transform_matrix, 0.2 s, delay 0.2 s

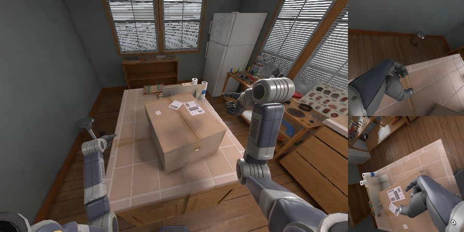R 578 -244 1367, 84 44 -31, 1 -58 -82, 28, tips 15 17 124, 15 77 126, 6 43 74, -10 40 66, -21 39 59. L 584 400 1083, 82 -28 -50, 1 -87 50, 40, tips 15 -19 124, 21 -74 125, 4 -74 125, -12 -75 122, -28 -77 109. Base. Head 0 41. Camera 118 0 1672, 75 0 -66, 0 -100 0
right matrix: 0.540 0.007 0.842 0.578 -0.686 -0.576 0.444 -0.244 0.487 -0.818 -0.306 1.367; gripper: 0.028; thumb: 0.015 0.017 0.124; index: 0.015 0.077 0.126; middle: 0.006 0.043 0.074; ring: -0.010 0.040 0.066; little: -0.021 0.039 0.059
left matrix: 0.571 0.009 0.821 0.584 0.413 -0.867 -0.278 0.400 0.709 0.498 -0.498 1.083; gripper: 0.040; thumb: 0.015 -0.019 0.124; index: 0.021 -0.074 0.125; middle: 0.004 -0.074 0.125; ring: -0.012 -0.075 0.122; little: -0.028 -0.077 0.109
base: 0.000 0.000 0.000
head: 0.001 0.721

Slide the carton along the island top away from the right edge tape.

right matrix: 0.540 0.006 0.842 0.578 -0.687 -0.575 0.445 -0.244 0.487 -0.818 -0.306 1.367; gripper: 0.029; thumb: 0.015 0.016 0.125
left matrix: 0.571 0.006 0.821 0.579 0.412 -0.867 -0.280 0.400 0.710 0.498 -0.497 1.099; index: 0.021 -0.075 0.126
head: 0.001 0.720
